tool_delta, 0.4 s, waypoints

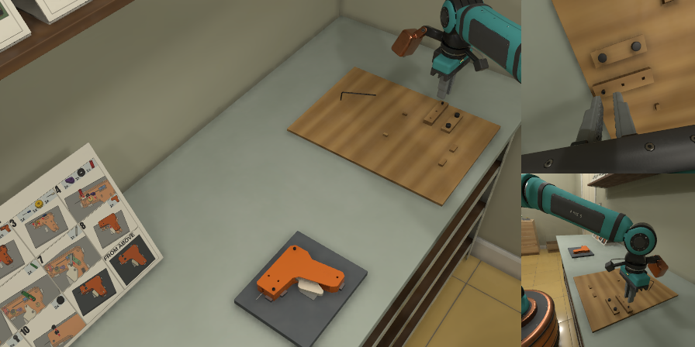R 439 990 1214, 0 100 0, -69 -1 -73, 15. Camera 1060, -3 73 69, 100 4 0

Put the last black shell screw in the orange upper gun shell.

R499492534500500489500
